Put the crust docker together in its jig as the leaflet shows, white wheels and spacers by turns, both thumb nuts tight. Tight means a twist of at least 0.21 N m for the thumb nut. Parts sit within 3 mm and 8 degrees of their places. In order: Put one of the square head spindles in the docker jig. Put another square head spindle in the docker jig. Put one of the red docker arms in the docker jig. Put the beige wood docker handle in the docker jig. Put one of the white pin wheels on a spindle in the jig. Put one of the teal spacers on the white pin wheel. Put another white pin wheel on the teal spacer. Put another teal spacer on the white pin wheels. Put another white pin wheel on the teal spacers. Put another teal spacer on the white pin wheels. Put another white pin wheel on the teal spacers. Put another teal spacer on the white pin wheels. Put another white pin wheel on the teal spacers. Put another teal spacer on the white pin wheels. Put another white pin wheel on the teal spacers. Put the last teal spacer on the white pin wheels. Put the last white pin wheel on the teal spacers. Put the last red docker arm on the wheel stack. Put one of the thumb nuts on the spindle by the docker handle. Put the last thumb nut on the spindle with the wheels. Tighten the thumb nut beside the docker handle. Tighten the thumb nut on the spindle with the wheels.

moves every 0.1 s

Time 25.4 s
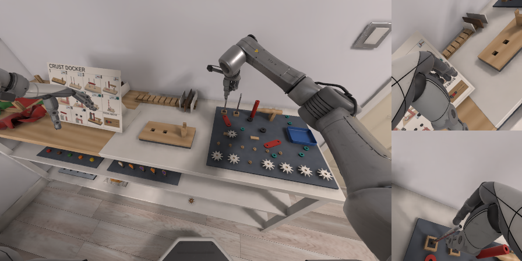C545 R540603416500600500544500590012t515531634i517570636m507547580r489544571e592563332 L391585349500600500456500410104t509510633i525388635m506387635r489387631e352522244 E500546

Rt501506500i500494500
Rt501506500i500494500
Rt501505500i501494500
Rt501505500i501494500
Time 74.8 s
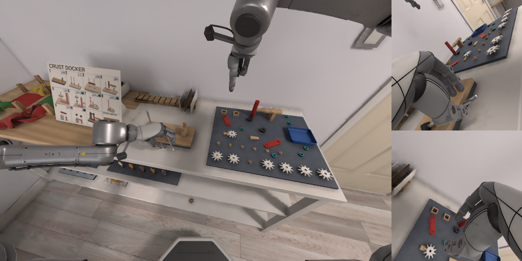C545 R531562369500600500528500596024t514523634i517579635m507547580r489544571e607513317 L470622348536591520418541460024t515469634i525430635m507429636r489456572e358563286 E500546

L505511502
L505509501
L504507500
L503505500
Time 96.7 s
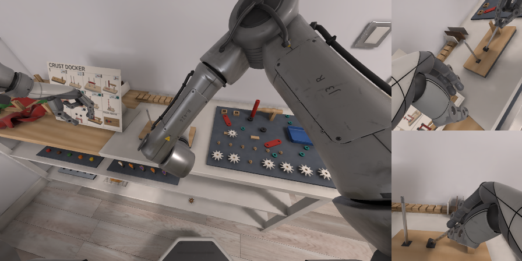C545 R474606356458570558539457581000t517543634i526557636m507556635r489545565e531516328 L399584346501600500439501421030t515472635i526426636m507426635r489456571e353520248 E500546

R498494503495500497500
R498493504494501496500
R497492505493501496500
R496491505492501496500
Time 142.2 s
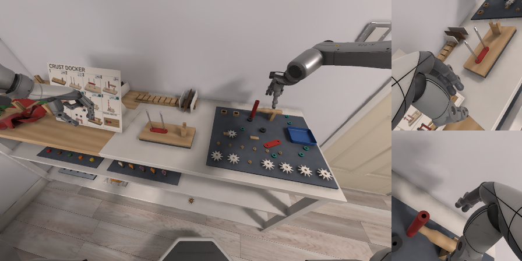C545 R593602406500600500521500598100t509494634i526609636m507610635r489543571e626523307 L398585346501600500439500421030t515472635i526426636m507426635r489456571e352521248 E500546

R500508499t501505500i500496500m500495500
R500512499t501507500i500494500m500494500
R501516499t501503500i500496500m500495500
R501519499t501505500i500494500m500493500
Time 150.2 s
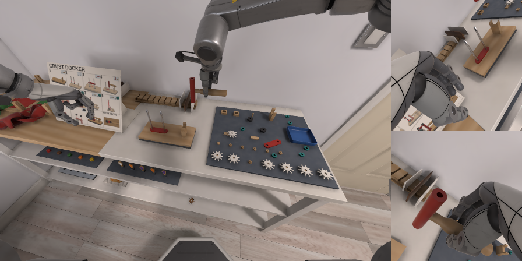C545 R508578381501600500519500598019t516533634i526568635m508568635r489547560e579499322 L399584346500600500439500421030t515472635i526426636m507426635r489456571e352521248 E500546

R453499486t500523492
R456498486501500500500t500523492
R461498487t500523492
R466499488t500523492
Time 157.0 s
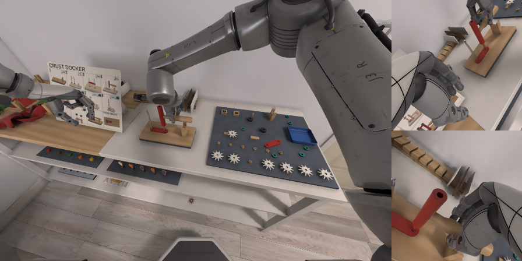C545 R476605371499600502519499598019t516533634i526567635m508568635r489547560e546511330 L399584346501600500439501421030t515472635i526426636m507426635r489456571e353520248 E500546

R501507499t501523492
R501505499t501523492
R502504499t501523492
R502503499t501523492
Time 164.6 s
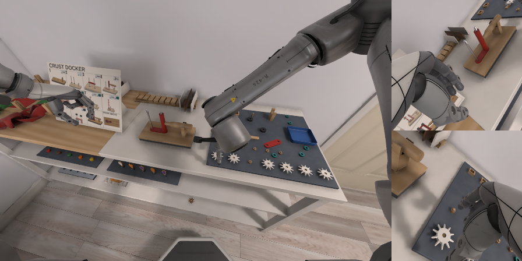C545 R523619339500600500519500598071t509492634i518610635m506548590r489544571e580509327 L399584346501600500439500421030t515472635i526426636m507426635r489456571e352521248 E500546

Rm501497488
Rt500499500m501500494
Rm500501495
hold
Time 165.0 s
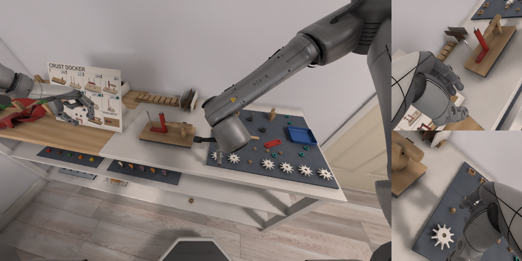C545 R523619339500600500519500598074t509490633i517612634m507547581r489544571e580508327 L399584346501600500439500421030t515472635i526426636m507426635r489456571e352521248 E500546

hold
R500501499t501504501i500495502
R500503499t500506501i500492502
R500505499500501500500t500513503i500484504m500500498r500500498
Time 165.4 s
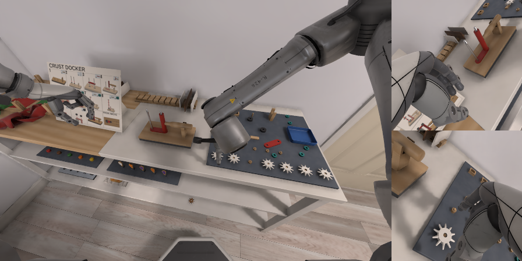C545 R523620339500600500519500598065t509495634i517604637m506548580r489544571e579509328 L399584346501600500439501421030t515472635i526426636m507426635r489456571e352521248 E500546

R501507499t500502500i499502500m500499500r500499500
R501510499500502500500t500502499i499504498r500500501
R500512499500502500500t501503499i500503498m500500501
R500512499500502500500t501507499i500495499
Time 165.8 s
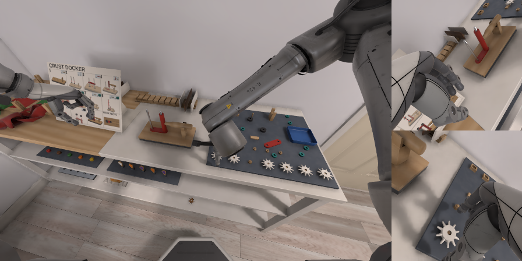C545 R523624339500600500522500598057t510500634i516600637m506547580r489544572e577513330 L399584346501600500439500421030t515472635i526426636m507426635r489456571e352521248 E500546

R500511499500502500500t501510500
R500509499t502510500i500498498
R500508499500501500500t501504500i500497499e494506504
R501505499t500503500i500493500
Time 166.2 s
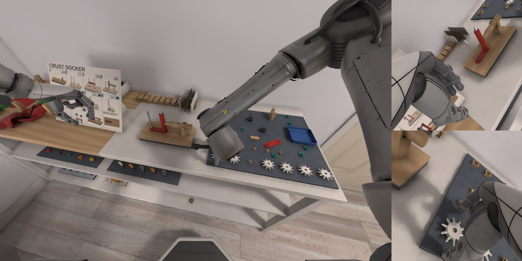C545 R523628339500600500524500597046t512510634i516596636m506547580r489544572e575517332 L399584346501600500439501421030t515472635i526426636m507426635r489456571e352521248 E500546

R501503499t500503500i500496500
Ri500497500
Ri500497500
Ri500496500
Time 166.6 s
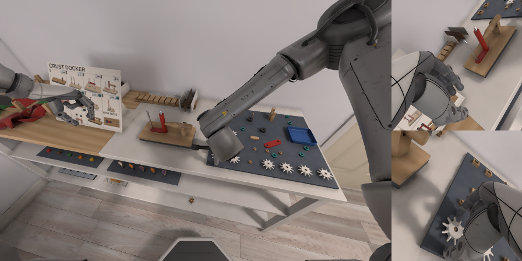C545 R523629339500600500524500597041t512513634i516591636m506547580r489544572e575517332 L399584346501600500439500421030t515472635i526426636m507426635r489456571e352521248 E500546

Ri500499500
Rt500509499i500492499m500500498r500500498
Rt500501500i500498500m501500500r500499500
Rt500502500i500496500m500500501
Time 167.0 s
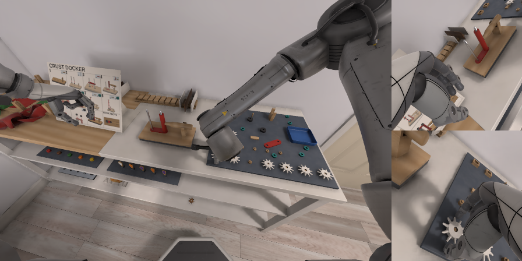C545 R523629339500600500524500597034t513517634i516586635m507547579r489543571e575517332 L399584346501600500439501421030t515472635i526426636m507426635r489456571e352521248 E500546

Rt500501500i500496500r500500501
Rt500501500
Rt500502500i500495500
Rt501503500i500495500
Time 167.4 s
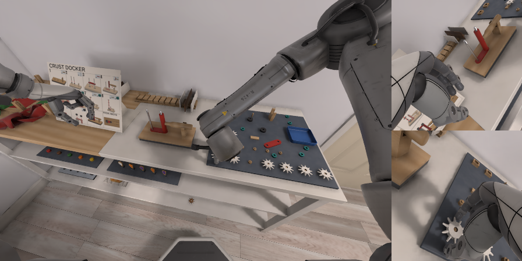C545 R523629339500600500524500597031t513517634i516581635m506547580r489543572e575517332 L399584346501600500439501421030t515472635i526426636m507426635r489456571e352521248 E500546

Ri500495500
Rt501504500i500495500
Rt501504500i500495500
Ri500495500
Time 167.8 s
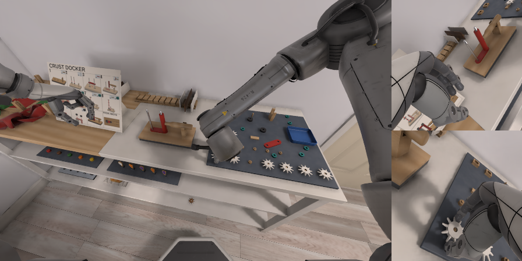C545 R523629339500600500524500597024t514521634i517576636m506547580r489544572e575517332 L399584346501600500439500421030t515472635i526426636m507426635r489456571e352521248 E500546

Rt500499500i500494500
Ri500494500
Ri500493499
Ri500492499
Ri500492499
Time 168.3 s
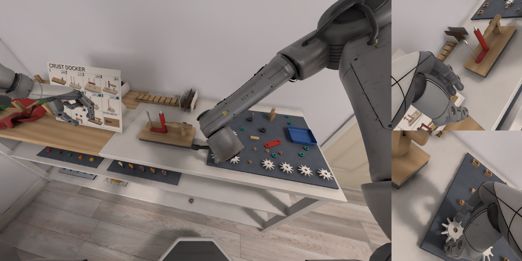C545 R523629339500600500524500597024t514520634i516574636m506547580r489544572e575517332 L399584346501600500439500421030t515472635i526426636m507426635r489456571e352521248 E500546

hold
Ri501491499
Ri501491499
R500498498i501490499
R500497498i501489499
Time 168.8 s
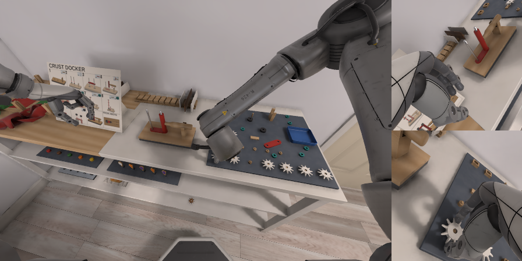C545 R523629340500600500524500597024t513519634i516571637m506547580r489544572e575517332 L399584346501600500439500421030t515472635i526426636m507426635r489456571e352521248 E500546

R500496498i501489499
R500495498i501488499
R501494498t500504500i501490498
R501492497t501508499i502487496m500500498r500500498
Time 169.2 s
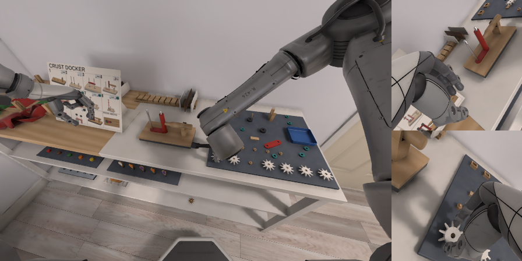C545 R523627340501600500524500597018t514521634i517563637m506547581r489544572e575516331 L399585346501600500439501421030t515472635i526426636m507426635r489456571e352521248 E500546

R501491497t501510499i503487495m500500496r500500497
R501490498t501510499i502490497r500500497
R501491499t500506499i501495499m500500497r500500497
R501492500t500499501i499505503m500500503r500500502
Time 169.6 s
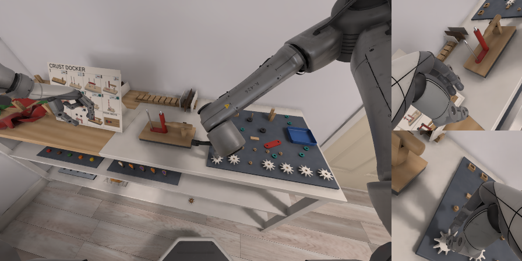C545 R523623339500600500524500597003t515531633i519552633m506547576r489544568e576513330 L399584346501600500439501421030t515472635i526426636m507426635r489456571e352521248 E500546

R501494500i499504502r500500503
R501495499t500503500i500501500m500500503r500500502
Rt501510498i501491497m500500497r500501497
Rt500503500i499500500m500500501r500500501
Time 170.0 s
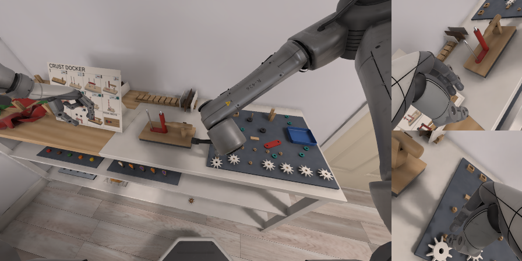C545 R523622339500600500524500597000t516535633i519551634m506547578r489544569e577511329 L399584346501600500439500421030t515472635i526426636m507426635r489456571e352521248 E500546

Rt500503501i499502501m500500501
Rt500501502i499504502
Rt501504501
Rt501504500
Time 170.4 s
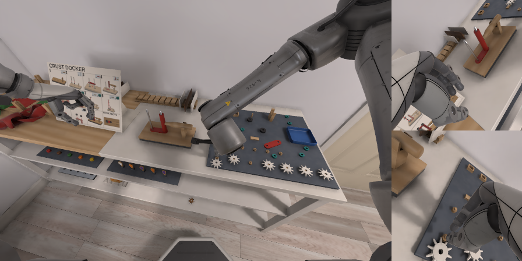C545 R523622339500600500524500597000t516537635i518555636m506547580r489544572e577511329 L399584346501600500439500421030t515472635i526426636m507426635r489456571e352521248 E500546

Rt500498501i499508502
Rt497482503i498527504
Rt495468502i498540502
Rt493459498i499547497
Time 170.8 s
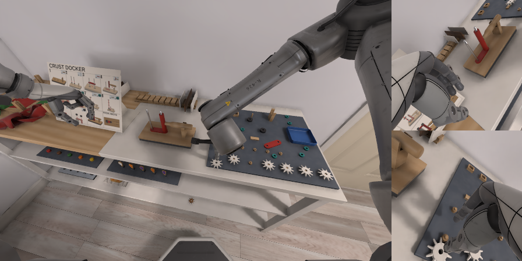C545 R523622339500600500524500597035t512515638i516585639m506547580r489544572e577511329 L399584346501600500439501421030t515472635i526426636m507426635r489456571e352521248 E500546

Rt495469496
Rt497482496
Ri500508498
hold
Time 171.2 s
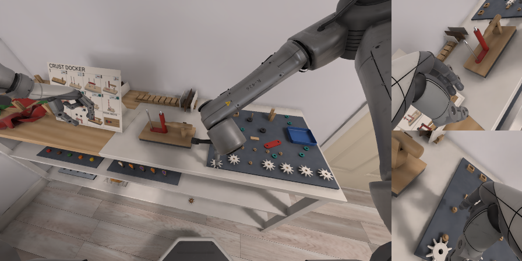C545 R523622339500600500524500597073t509491633i516611635m506547580r489544572e577511329 L399584346501600500439501421030t515472635i526426636m507426635r489456571e352521248 E500546

Rt500502500i500498500
R502499499501501500500t500505501i500494502r500500499
R504499499t500509502i500490503m500500497r500500497
R506500498500502500500t500502500i500495500m500499500r500499500
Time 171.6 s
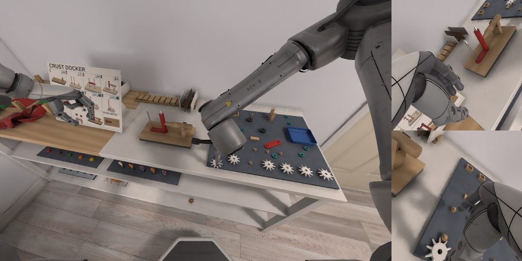C545 R523621339500600501525499597063t510497635i516604637m506547579r489544570e577511329 L399584346501600500439501421030t515472635i526426636m507426635r489456571e352521248 E500546

R509500497500503500500t500503499m500500501r500500501
R512499495500504500500t500501499i500501499
R515499495500505500500t500503500i500498500
R517500494500506500500t501505500i500495500
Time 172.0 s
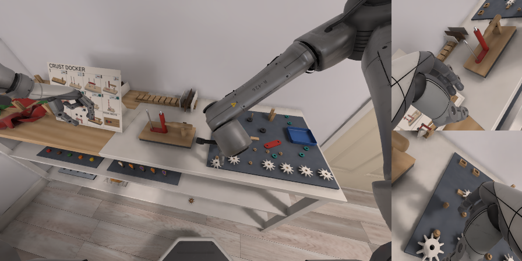C545 R528621338500600500531500595060t510499634i516602636m506547580r489543571e580511329 L399584346501600500439501421030t515472635i526426636m507426635r489456571e352521248 E500546

R520500494500506500500t501507500i500494500
R521499493500506500500t501509499i500493499e512498496
R521500493500507500500t502509496i500492496
R517501494500506500500t502510492i500490492
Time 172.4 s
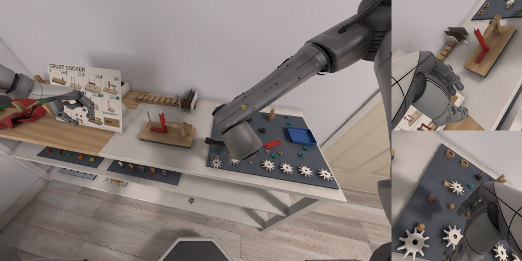C545 R537622336500600500540500592043t512510632i516591633m506547580r489543571e585511327 L399585346501600500439501421030t515472635i526426636m507426635r489456571e352521248 E500546

R513503496500505500500t501506494i500495494
R509506497t501504495i500496495
R506509498t501504496i500496495
R503508498t501503496i500495495
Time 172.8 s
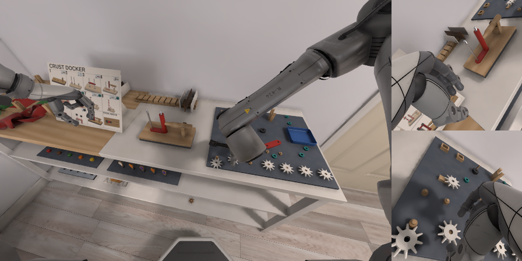C545 R540625335500600500543500590033t514517625i516584625m506547580r489543571e587514327 L399585346501600500439501421030t515472635i526426636m507426635r489456571e352521248 E500546

R502507499t501502497
R501505499t499501502i500498500m500500499r500500499
R501503499t499498502i500501500m501500500r500500499
R501501499500501500500t500501500i500501500r500499500
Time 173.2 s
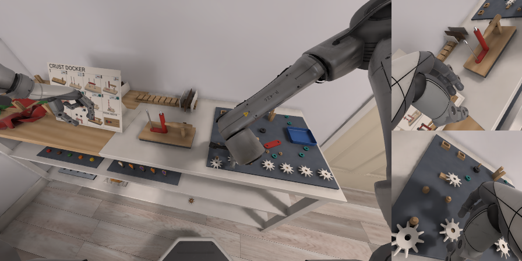C545 R540627335500600500543500590032t514517625i516582624m507547580r489543571e587516328 L399585346501600500439500421030t515472635i526426636m507426635r489456571e352521248 E500546

Rt500502500i500497499m500500499r500500499
R501500499500500500500t500501498i500499500m499500500r500500501
Rt500501498i500501500
Ri500502500m500500501r500500501
R500500499
R500501499
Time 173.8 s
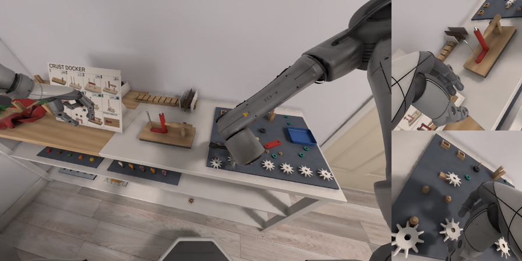C545 R540627335500600500543500590030t514519622i517583623m507547580r489543572e587516329 L399585346501600500439501421030t515472635i526426636m507426635r489456571e352521248 E500546

R501504499
R502506499
R501507499
R501508499
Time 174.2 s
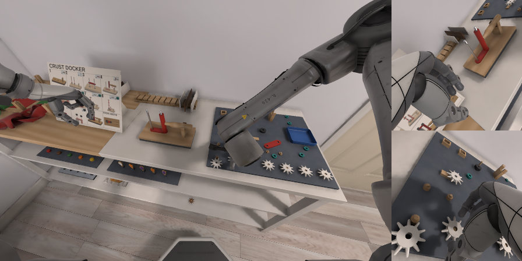C545 R540629335500600500543500590030t515519622i517583623m507547580r489543572e586518330 L399585346501600500439501421030t515472635i526426636m507426635r489456571e352521248 E500546

R501507499
R501506499
R501504499
hold
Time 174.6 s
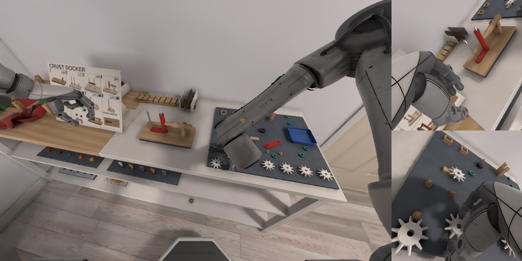C545 R540632335500600500543500590030t515519622i517583623m507547580r489543572e586521331 L399585346501600500439500421030t515472635i526426636m507426635r489456571e352521248 E500546

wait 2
Rt500503500i500497500
Rt501505500i501495500
hold
R501500499i500495500
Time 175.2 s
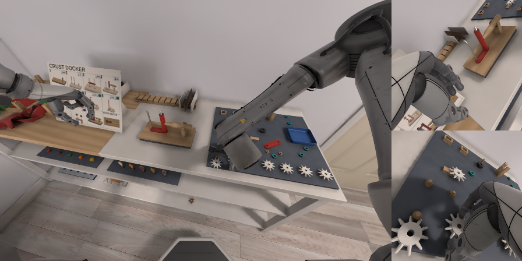C545 R540632335500600500543500590024t515523622i517579623m507547580r489543572e586521331 L399585346501600500439501421030t515472635i526426636m507426635r489456571e352521248 E500546

Rt500499500i500495500
hold
Rt500498500i501495500
Ri501495500
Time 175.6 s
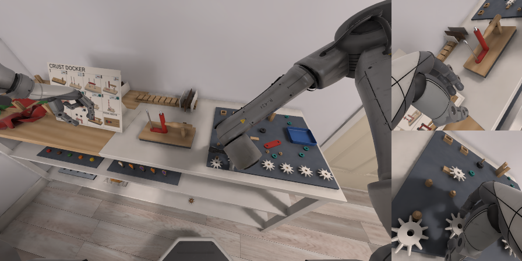C545 R540633335500600500543500590023t515522622i517574623m507547580r489543572e586521331 L399585346501600500439501421030t515472635i526426636m507426635r489456571e352521248 E500546

hold
Ri500495500
Rt500501500i500499500
Rt500505500i500497499m500500498r500500498
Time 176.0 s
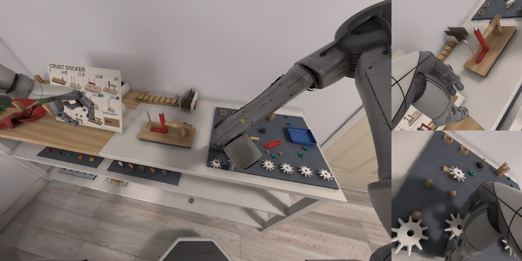C545 R540632335500600500543500590022t515521622i518570624m507547580r489543571e586521331 L399585346501600500439500421030t515472635i526426636m507426635r489456571e352521248 E500546

Rt500505499m500500496r500500497
Rt500505499i500496498r500500497
R501499500t500504499i500497499m500500497r500500497
R501498500m500500497r500500497
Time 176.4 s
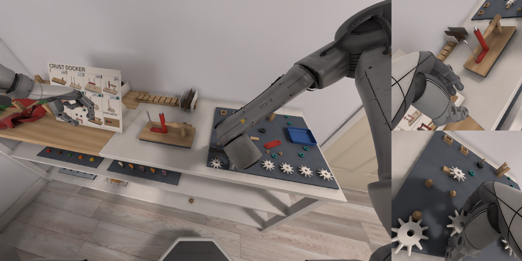C545 R540632335500600500543500590015t516526621i518566622m507547576r489543568e586521331 L399585346501600500439501421030t515472635i526426636m507426635r489456571e352521248 E500546

Rt500502500m500500497r500500497
R500498499m500500497r500501498
R500498499t500501500i500499500m500500499
R501498499
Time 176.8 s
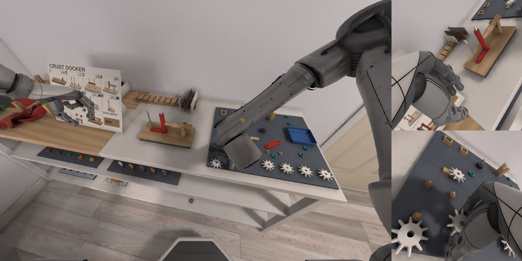C545 R540632335500600500543500590014t516527621i519566622m507547573r489544565e586521330 L399585346501600500439501421030t515472635i526426636m507426635r489456571e352521248 E500546

Rt500501500
Rt500502500i500499500
hold
Ri500498500
